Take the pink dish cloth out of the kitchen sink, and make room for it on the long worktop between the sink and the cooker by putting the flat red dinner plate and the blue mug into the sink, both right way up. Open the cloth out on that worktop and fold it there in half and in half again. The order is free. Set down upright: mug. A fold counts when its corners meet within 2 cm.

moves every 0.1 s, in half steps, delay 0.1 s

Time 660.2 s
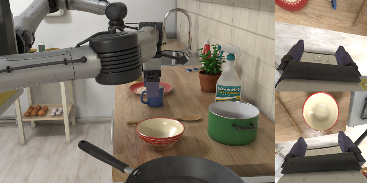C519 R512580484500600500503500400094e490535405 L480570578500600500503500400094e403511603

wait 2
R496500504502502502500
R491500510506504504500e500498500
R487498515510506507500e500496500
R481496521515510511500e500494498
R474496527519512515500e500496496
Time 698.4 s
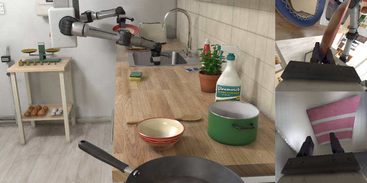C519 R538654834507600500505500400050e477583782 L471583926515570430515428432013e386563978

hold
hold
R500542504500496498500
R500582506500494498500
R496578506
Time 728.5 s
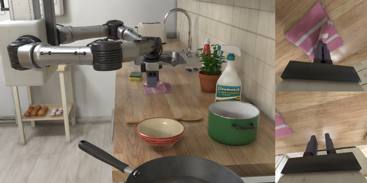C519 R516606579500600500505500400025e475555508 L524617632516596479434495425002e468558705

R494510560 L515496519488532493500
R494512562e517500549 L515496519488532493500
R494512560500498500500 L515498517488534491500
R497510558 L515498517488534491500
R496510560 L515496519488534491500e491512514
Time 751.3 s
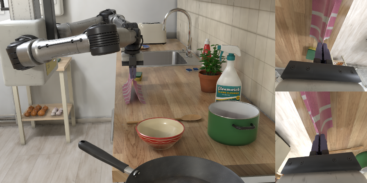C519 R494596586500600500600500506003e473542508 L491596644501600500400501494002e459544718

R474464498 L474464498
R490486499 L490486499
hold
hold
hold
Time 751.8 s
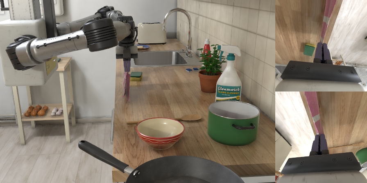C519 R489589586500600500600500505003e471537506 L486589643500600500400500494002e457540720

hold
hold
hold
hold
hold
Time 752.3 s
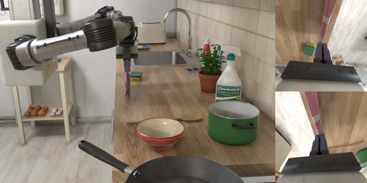C519 R489589586500600500600500505003e471538506 L486589643500600500400500494002e457540720

hold
hold
R526520502499500510500 L526520502499500510500
R552538503499500518500 L552540503499500518500e524522475
R564542504499500520500 L564542504499500520500
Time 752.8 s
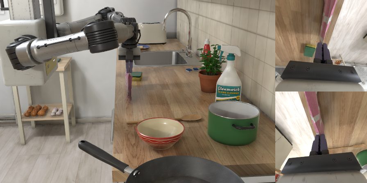C519 R493593586495600500600505505003e472539507 L490592644494600500400494494002e458541719

R564540504499500518500 L564538504499500518500
R562542504499500516500 L564540504499500516500
R562542504499500516500e520530541 L562542504499500514500
R560548502499500516500e519532545 L558548503499500514500
R556552503499500514500e519536549 L556552503499500516500
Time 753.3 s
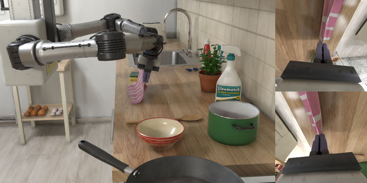C519 R510604587477597499597523505003e478549517 L507604645478598498403478495002e465549710

R550556503499500514500 L552556503499500516500
R550556503499500514500 L550556503501500514500
R550556503497500514500 L550556501501500514500
R550554503499500514500 L550554501499500512500
R546542503499500510500 L544542503499500510500
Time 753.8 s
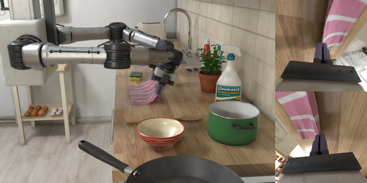C519 R525619588463593498593537505003e482561532 L522619645463593498407463495002e473561695

R538526502500500506521 L538526502500500506522
R522510501 L524510501
R508498500 L510498501
hold
hold
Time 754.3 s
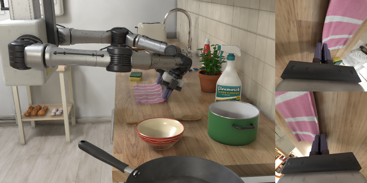C519 R531624588459591498591541505008e483567544 L528623646460592497409460495009e476566684

hold
hold
hold
hold
R508476502500496496540 L504476498502496498540
R512456503502492492540 L504456498502492492540e499464514
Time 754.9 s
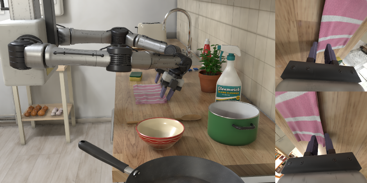C519 R531623588460592498591540506024e483567544 L528623646460592498409460494024e476566684

R508462504505482488540 L492460496505482486540
R496480504507472486539e500472472 L474478494507472486540
R486486503507468484500 L460488492507468486540
R486488501507468484500 L460488492507466484534
R490486505507468484500 L462488492507466484500
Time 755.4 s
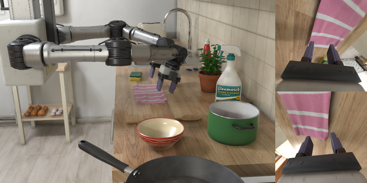C519 R531615589473596495592528528058e483560539 L523615644473596496408473472046e473558695

R490486507507468484500 L464486492507468484500
R488488505509466485500 L462486492507468486500
R488488505509466486500 L462486492507468486500e484472527
R491488510507468486500 L465488490507468484500e485470523
R493490514507468484500e497484484 L467488488507466484500e489474513
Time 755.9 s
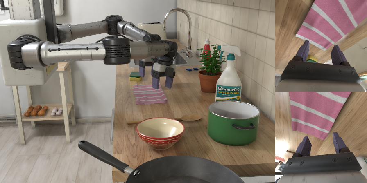C519 R528612591489599496581512558066e482556531 L512611642489599496419489443066e468551706

R493490514507468484500 L471490486507466486500e494478506
R495490516507468486500 L473492482507468488500e496480502
R495492520504468494500 L477492477502468492500e500484494
R494494526502468500500 L480492473500466496500
R496494530502468504500 L484494471500466498500
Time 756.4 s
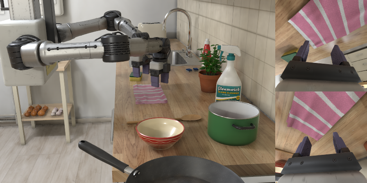C519 R526609596500600500560500580066e481553528 L505609637501600500440500420066e466545707

R498494532502466504500 L486496467498466498500
R500496534502466502500 L486498465498468498500
R502498536500466502500 L488498463498468496500
R504498536500468502500 L488498461498466496500
R504498538502468502500 L490498463498466498500
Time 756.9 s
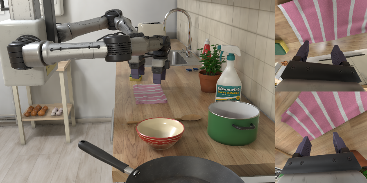C519 R526608605496600500531501595066e482554536 L501608627504600499469501405066e468543702

R504498536502466504500 L490498463500468498500e510488471
R504500536500466504500 L488498463500468498500e510486467
R504500536502468502500 L488498463498468498500e510492467
R502498532502472502500 L490498467498470498500e508492472
R501498520500482502500 L495498480500480498500
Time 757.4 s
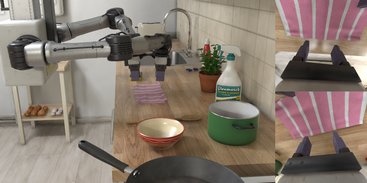C519 R527608615493600500500500600066e483556548 L498607617506600500499500400066e471541693

R501498510 L498500492
hold
R500500500
hold
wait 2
R500524500500498498500 L504524498500498500500
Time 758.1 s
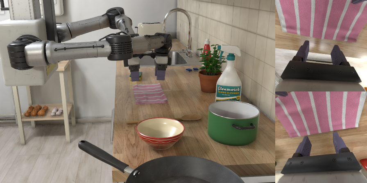C519 R527607617493600499495500600066e483556551 L497607615507600501505500400066e472540690

R500550500e498520496 L508548498500498502500
R500560498500498498500e500524498 L508558496500498504500
R500556498500496496500 L508556496
R502550500 L510552499498498502500
R500548500 L506548500
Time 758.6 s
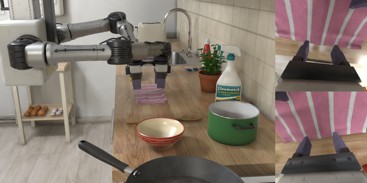C519 R528619617495600500493500600066e483562551 L499619615505600501507500400066e474547688

R500540500 L502540500
R500532500 L500530500
R500518500 L500516500
R498514498500500500500 L498516500
R496514498500500500490 L496516500500500500490
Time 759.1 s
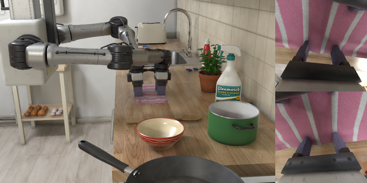C519 R528627617496600500492500600066e483567552 L501627614504600500508500400066e475553687

R496514498500500500490 L496516500500500500490
R496514498500500502490 L496516500500500500490
R494514498500500502490
R492514500500500502490 L496516502500500498490
R492514500500500502490 L494516502500500500490
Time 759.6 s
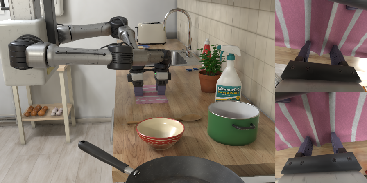C519 R529627617497600500492500600056e483567551 L501627614504600500508500400057e475553687

R492514500500500502490 L494516502500500500490
R494514498500500502490 L494516500500500500490
R494514498500500502490 L494516502500500500490
R492514498500500502490 L494516502500500500490
R492514498500500502490 L494516502500500500490
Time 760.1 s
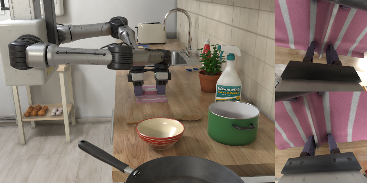C519 R529627617497600500492500600037e483567552 L501627614504600500508500400035e475553687

R492514498500500504490 L494516500500500500490
R492514500500500504490 L494516502500500500490
R492514500500500502490 L494516502500500500490
R492514500500500502491 L492516502502500500492
R492514498498500502494 L492516500502500500494
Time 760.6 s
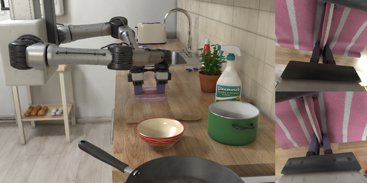C519 R529627617497600500492499600012e483567551 L501627614504600500507499400011e475553688

R492514498498500502495 L494516500500500500495
hold
hold
hold
L494516502500500500490
R492514500500500502490
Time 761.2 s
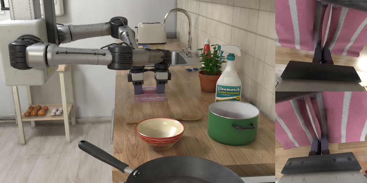C519 R529627617497600500492500600006e483567552 L501627614504600500507500400005e475553687

hold
hold
hold
hold
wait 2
R493478514 L491478515e495478510
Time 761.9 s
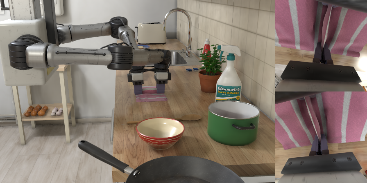C519 R528627617497600500492500600004e483567551 L501627614505600500507499400005e475553688

R492442528 L490442529e486454529
R498416540 L496418538
R502412540e496450536 L500412540e487474523
R498416540e494450542 L496416542e473452544
R495422544e491458550 L491422546
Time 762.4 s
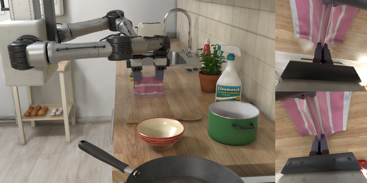C519 R527609625496600500492500600004e482558558 L500609623504600500507500400005e471544696

R497424548e487462551 L495424548
R497432544e487468551 L497434544
R498458528e490482535 L496458526
R499484512e495492518 L497484510
hold
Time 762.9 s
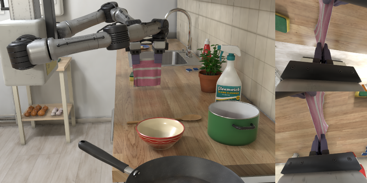C519 R526592636496600500492500600004e479549570 L499592633505600500507499400005e463533706

hold
hold
hold
hold
hold
